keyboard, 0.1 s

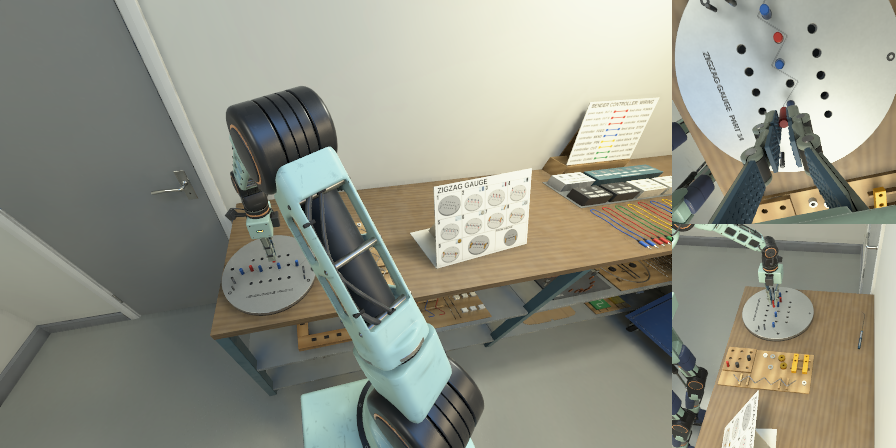R -212 590 478, 1 100 -1, -19 1 98, 10. Base. Camera 694, 0 69 72, 100 0 0

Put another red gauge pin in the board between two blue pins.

> a6 f12 w3 x10
